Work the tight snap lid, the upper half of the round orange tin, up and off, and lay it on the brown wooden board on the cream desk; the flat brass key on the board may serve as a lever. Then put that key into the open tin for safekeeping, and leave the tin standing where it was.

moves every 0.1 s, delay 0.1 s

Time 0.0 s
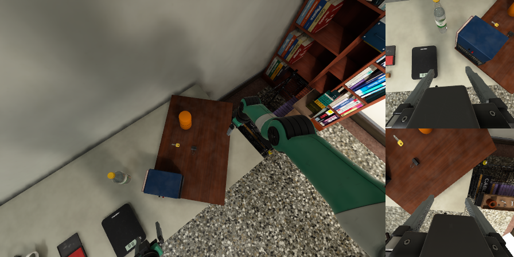C569 R554702329500600500581500559080e560598286 L452701216472588539581500559080e502624147

hold
B503500498
B510501492
B520503484
B531504476
B541505469
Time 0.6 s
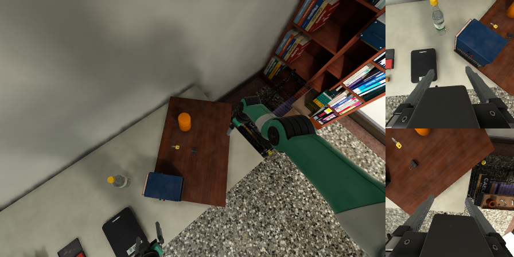C569 R555706330500600500580500560080e562602287 L454705217471588538580500560080e507627147

B550505462
B558506455
B564506450
B569506446
B572506444
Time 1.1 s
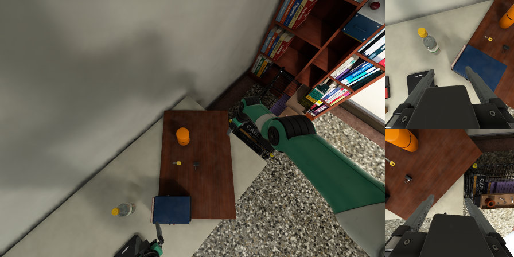C569 R554704328500600500580500561080e561599286 L454703214471588538580500560080e506625146

B574506443
B574506443
B573506444
B570506446
B565506449
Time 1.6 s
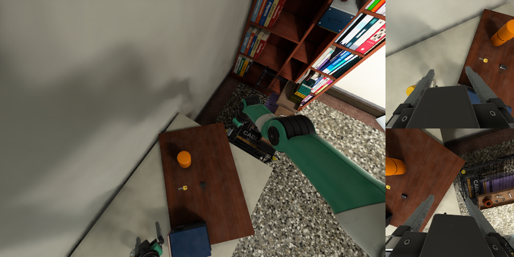C569 R556702331500600500581500558080e563598286 L453701220472588539581500558080e506623147

B559506454
B551506460
B542505467
B533504474
B523502482
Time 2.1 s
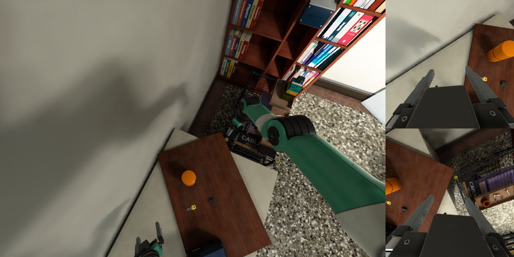C568 R557704330500600500581500559080e564599286 L454703218472588539581500558080e506625147

B512501491
hold
hold
hold
hold
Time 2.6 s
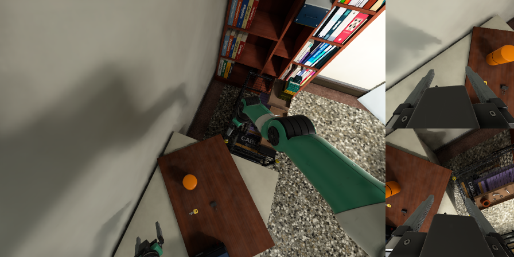C569 R560704326500600500580500560080e566600283 L460703212471588538580500560080e511625144

R499500503501500500500 L500499501
R497499517507500501500 L503497507501503500500
R494500528513500503500 L507494514503507501500
R486507520513497506500 L511490521504511501500
R478516500508494509500e501523479 L514487526505513501500
R468524478504490512500e501535465 L516485528505514501500
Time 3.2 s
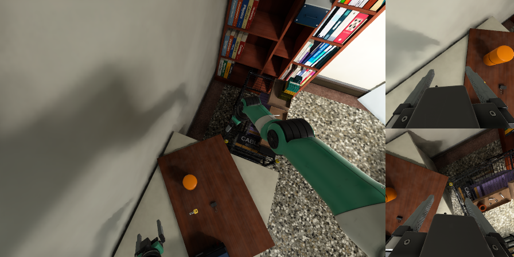C569 R558704332497599510580496560080e567602282 L461702216473587542583499556080e510625143

R461528464502488515500 L518485529506515501500
R457528456503487517500 L519485528506515501500
R456525452504486518500 L520484527507515501500
R458520450505486519500 L521483526507515501500
R459514448506486519500 L523483525507515501500
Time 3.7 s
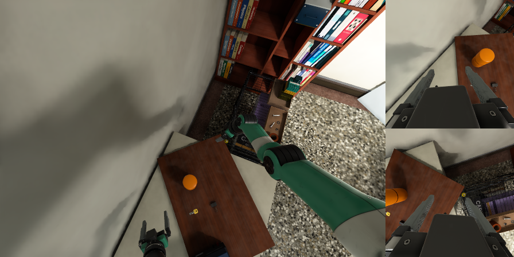C569 R545713322479597512570506571080e567616266 L467696226480583552592498540080e507626143

R462507447507487519500 L524483525507515501500
R464502445508487519500 L524482524507515501500
R467495444509488519500 L525481523507515501500
R469489444510488519500 L526481522507515501500
R472482444511489519500 L527481521507515501500
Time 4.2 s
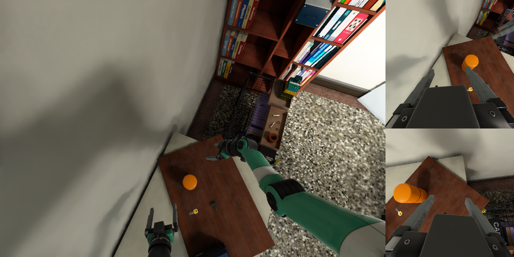C569 R528718298451586514551515585080e571627244 L477689237491577563598497518080e505626143

R475476445512489519500 L529481520507515501500
R479470445513490519500 L529481519507515501500
R482464446514491518500 L530480517507515501500
R485458448514493518500 L530480516507515500500
R488454451514494517500 L530480514507514500500
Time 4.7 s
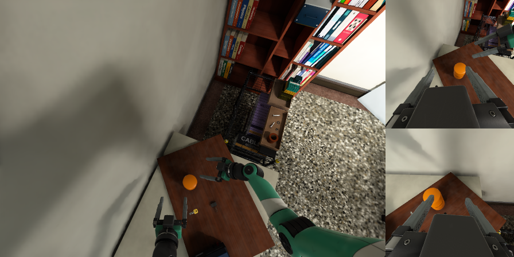C569 R519708276429568518535511593080e577629219 L488681245504571571600498497080e502626143

R492456458513495515500 L527482513507513500500
R495462466511496513500 L523485510506510500500
R497474479 L515490506504507500500
R498486489504499505500
hold
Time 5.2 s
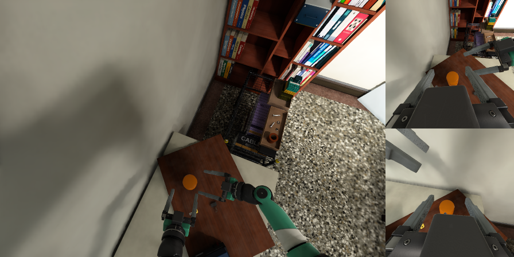C569 R515692260417551523528501596080e584625200 L499674250515565575598500480080e500627144

hold
hold
hold
R500501500 L500501500
R500505500e499505500 L500505500e500505500
R500511500e499511500 L500511500e500511500
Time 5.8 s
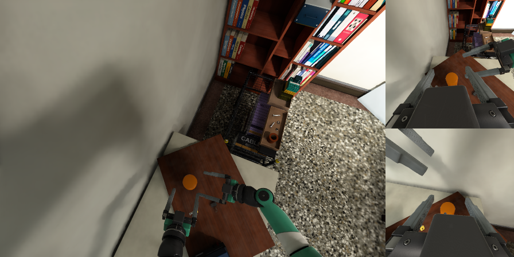C569 R515691259416549524527500596080e585625199 L499674250516564575598500479080e500627144

R500518500e499519500 L500518500e500519500
R500524500e499524500 L500524500e500524500
R500530500e498528502 L500530500e500527500
R500534500e498529504 L500534500e499528501
R500532500e498529503 L500533500e500528501
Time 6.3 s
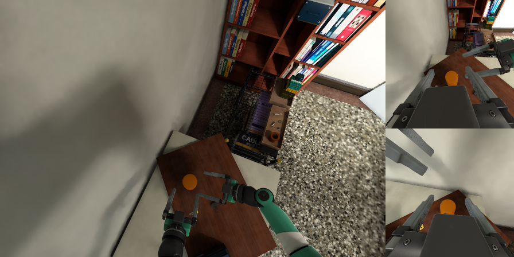C569 R509696260416549524527500596080e578629200 L493678251516564575598500479080e494631145

R500530500e499528502 L500530500e500528500
R500528500e499528500 L500528500e500528500
R500528500e499528500 L500528500e500528500
R500527500e500528500 L500527500e500528500
R500527500e499528500 L500527500e500528500
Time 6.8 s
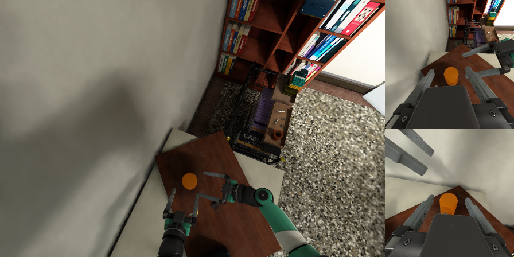C568 R510693261416549524527500596080e579626201 L494676251516564575598500479080e495628146

R500527500e500528499 L500526500e500528500
R500528500e500528500 L500527500e500528500
R500528500e499528500 L500528500e500528500
R500528500e499528500 L500529500e500528500
R500528500e499528500 L500528500e500528500
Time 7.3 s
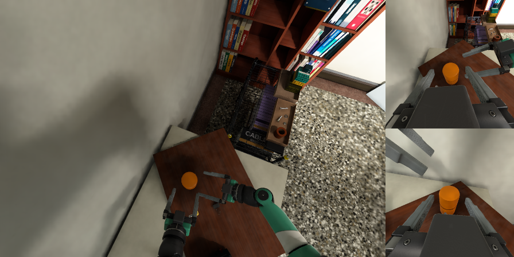C568 R507696263416549525528500596080e575628203 L491678254517564575598500478080e490630148

R500527500e500528500 L500527500e500528500
R500527500e500528500 L500527500e500528500
R500528500e499528500 L500528500e500528500
R500528500e499528500 L500528500e500528500
R500528500e499528500 L500528500e500528500
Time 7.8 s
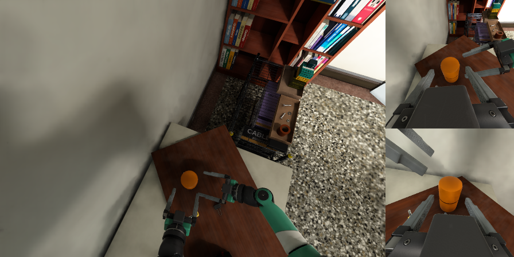C570 R511696260416549524528500596080e580629200 L495679250516564575598500479080e495631145

R500525500e500527499 L500525500e500528500
R500521500e501526496 L500521500e500527499
R500515499e501520496 L500515500e500521499
hold
hold
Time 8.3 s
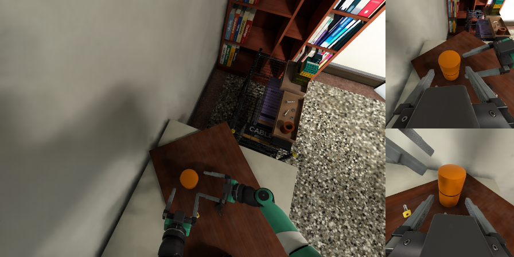C569 R508693261416549524528500596080e577627200 L492676252517564575598500479080e493629146

hold
R499502501 L500502501
R491506503 L502508509
R482510506 L503515518500500501500
R475514508 L505522525
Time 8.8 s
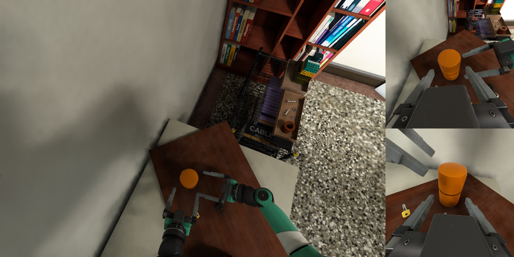C568 R504691265416549525528500596080e574625205 L489674256517564575598500478080e488627151

R472516508 L505524528
R474515507 L505523526
R476514506 L505520523
R480512506 L504517520
R483511504 L504515517
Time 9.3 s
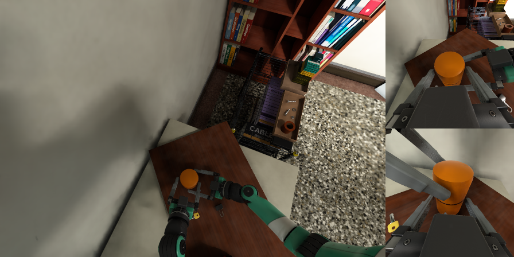C568 R494697269416548525528500596080e575628217 L491683267516564575598501478080e486629161

R487508503 L503511513
R492505502 L502507508
R496503501
hold
hold
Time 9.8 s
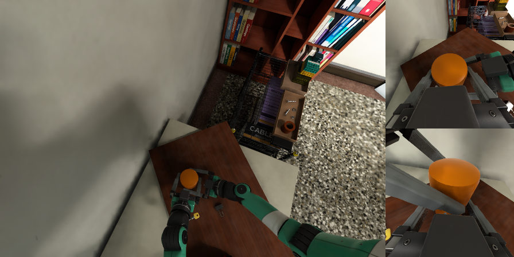C568 R489700270416549525528500596080e572629222 L492687272516564575598501478080e485629167

R499500500500500500460 L500500500500500500460
R500500500500500500460 L500500500500500500460
R500500500500500500460 L500500500500500500460
R500500500500499501460 L500501501500500500490
R500499500500499501490 L500501501500500500490
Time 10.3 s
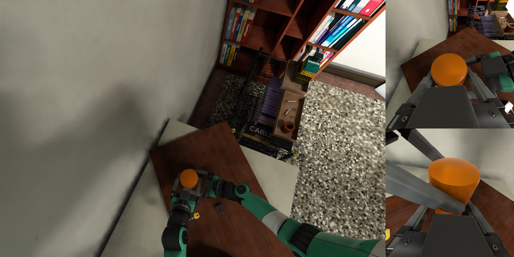C568 R489700270416549525528500596075e572629222 L492687272516564575598501478075e485629167

R500499500500500500490 L500501501500500500490
R500500500500500500490
hold
hold
hold
hold
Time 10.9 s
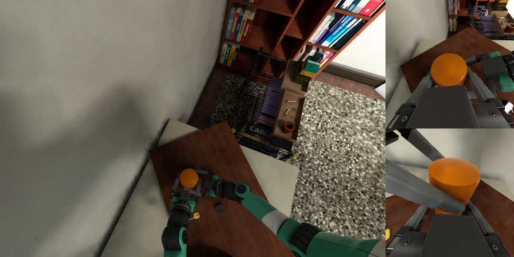C568 R489700270416549525528500596075e571629222 L492687272516564575598501479075e485629167

hold
L500498500
L500495500
L500491500
R500500500 L500486500
L500484500
L500485500
L500489500
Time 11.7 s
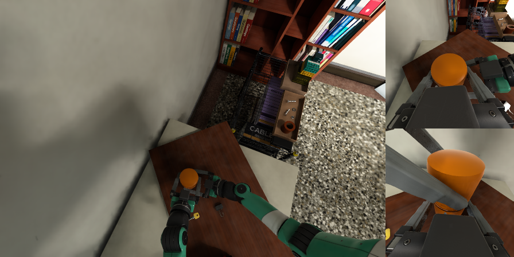C568 R489700270416549524528500596075e572629222 L492684272516564575598501479075e485629166

hold
hold
hold
hold
R500500500500500500514 L491500505500499500500
L480500511500498500500
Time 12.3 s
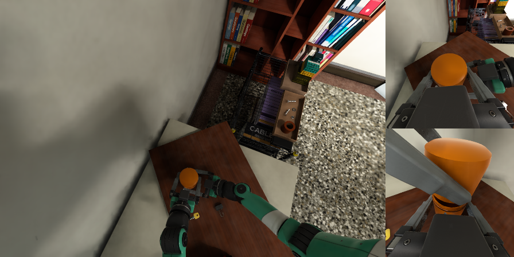C568 R489700270416549525528500596075e572629222 L492681272516564575598501479075e485629166

L466500519500497500500
R502499500 L455500525500496500500
R511496497499500498500 L448502529500495500500
R522493493498500495500 L446506529500494500500
R536489484498498491500 L453521525
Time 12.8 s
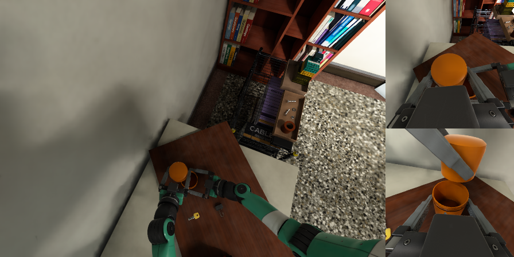C568 R489700270416549524528500596080e572629222 L479681279514564576598500482075e484629174

R544488475498496488500 L464536519499495501500
R537491463499492486500 L478547511499497501500
R523496454500487485460 L490550505
R505500451500483485460 L496543501
R493502452499481486460 L499534499
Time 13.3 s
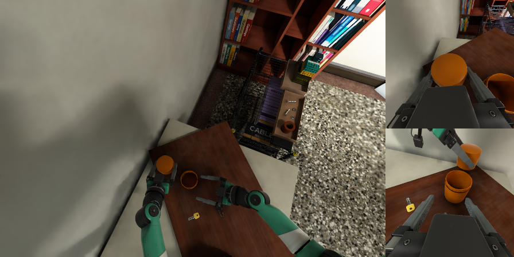C568 R503696259424562517521498598080e581624207 L466694287510564576599500487075e478627189

R484503457499480487460 L499525499
R480504460499479488463 L499519499
R481507465500479488500 L499513500
R483510468500479488500 L499508500
R487516470500480487500
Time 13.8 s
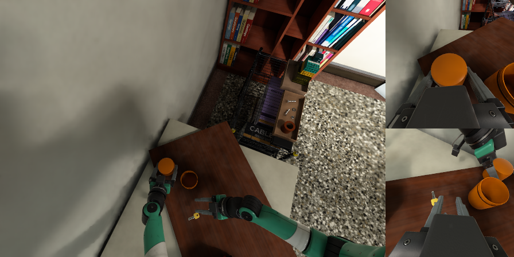C568 R498698242435576498493497600026e587625217 L465705287509564576599500487075e475623198

R490520471500481488500 L500502500500500500514
R493520475500484490500
R495516481500488493500 L500501499
R498510488500492495500
R499505494
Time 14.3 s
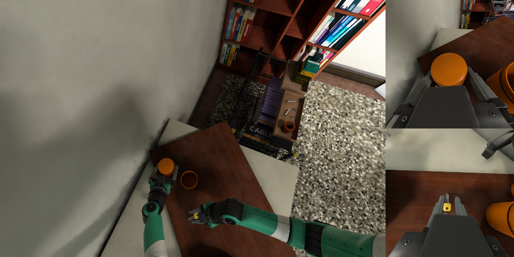C568 R494705231449585484469499595026e579628225 L465706287509564576599500487080e474623199

hold
hold
hold
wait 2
R500498500 L500498500e500498500
R500491500e501492500 L500492500e500492500
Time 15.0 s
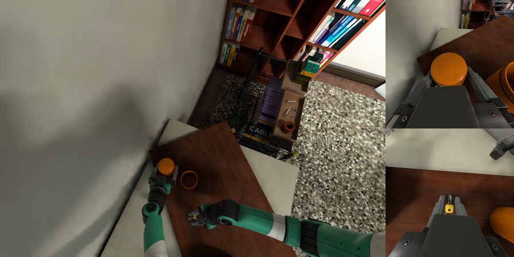C568 R494706229452586482465500594026e577628226 L465706287509564576599501487080e474623199

R500482500e501483500 L500482500e501484499
R500473500e502476499 L500472500e502478495
R500467500e502472499 L500465500e504476491
R500467500e502471499 L500466500e503475493
R500469500e501472500 L501469500e502474496
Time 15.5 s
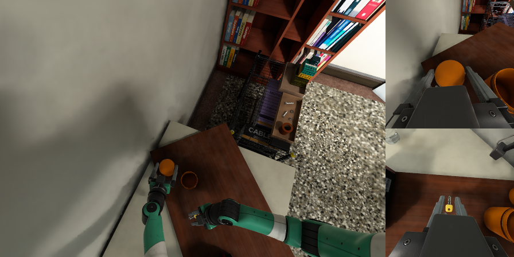C569 R497703223452586482465500594026e581628219 L468703280509564576599501487080e478623191

R500473500e500472500 L501472500e500472500
R500477500e499472500 L500477500e498469507
R500485500e498478500 L500485500e496473510
hold
hold
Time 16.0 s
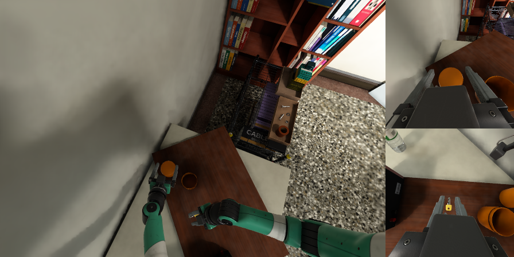C568 R493709225452586482465500594026e577633221 L465709282509564576599500487080e474627194

hold
hold
R500506500501500497500
R500514500503500494500
R500525500505501489500
R499532500507501486500
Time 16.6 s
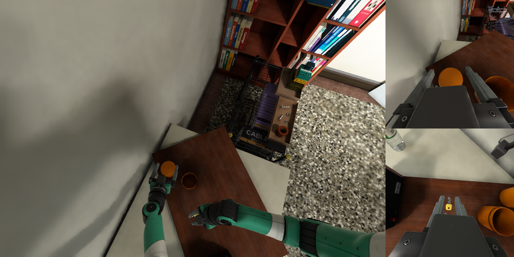C569 R499709226454587483465500594026e581630223 L471707283509564576599500488080e479624196

R499537500507500484500
R499536500506500483500
R500530501505499486500
R500521501503500489500
R501512501502500493500
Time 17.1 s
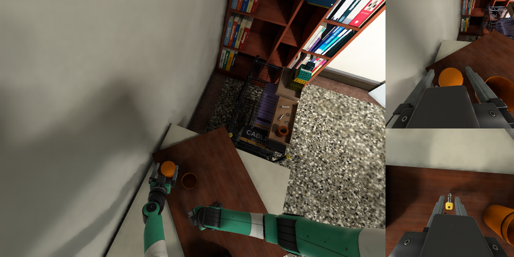C569 R499722226473596491465499594026e566631227 L470707283509564576599501488080e479624196

hold
hold
hold
hold
hold
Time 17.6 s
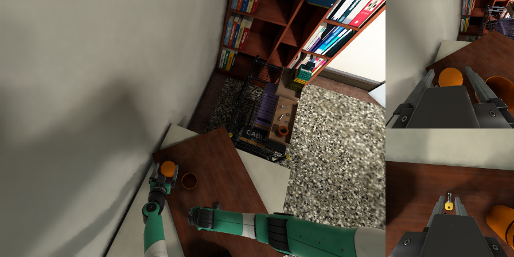C569 R499726226479597492465500594026e561630227 L471707283509564576599501488080e479624196

R499501500500499499500
R500504500501499498500
R499506500501499496500
R500507500502499496500
R500507500502499496500
R500507500
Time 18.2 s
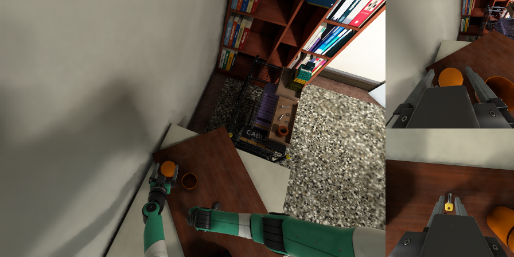C569 R499727226482598493464500593026e558630227 L470707283509564576599501488080e479624196

R500507500
R500506500
R500505500
R501504500
R500500500
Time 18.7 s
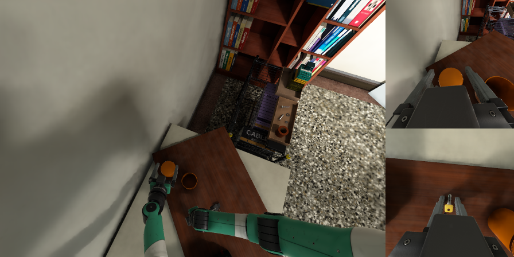C569 R499729226484599494464500593026e555629227 L471707283509564576599500488080e479624196

hold
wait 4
R501500500500500500474
hold
hold
hold
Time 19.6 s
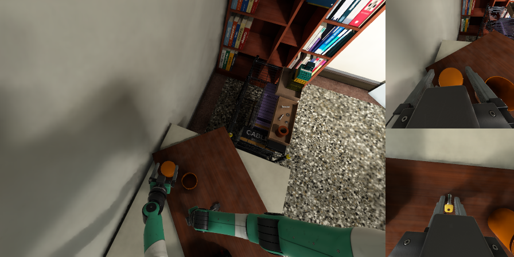C569 R499729226484599494464500593016e555629227 L471707283509564576599500488080e479624196

hold
hold
R500493501499501502500 L500494494
R499486504498502505500 L499488487
R499478510498505509500 L498483479
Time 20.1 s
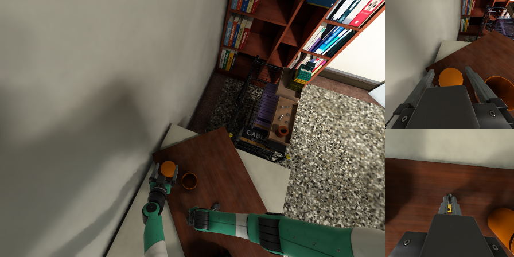C569 R499729227483598494464500593007e555629227 L470706283509564576599501487080e480624195

R498474517498508512500 L497480474
R497470526498510515500 L496474470500499500500
R496467534497512516500 L495469465499498500500
R495464541497514517500 L495463460497495500500
R495464546498515517500 L495460458495492500500
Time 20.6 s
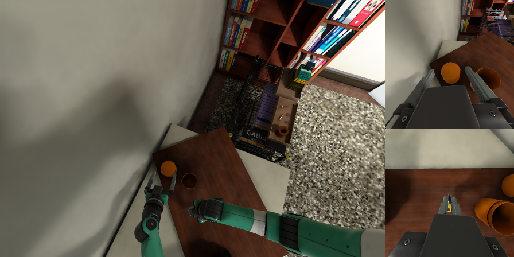C569 R498717235466594493475498597008e570631226 L469697271508565575599500489080e486630177

R495465548499516516500 L496463463495491500500
R495467550499516516500 L497471472496492500500
R494472552499515515500 L498482483
R493478552498514514500
R494486545498511511500
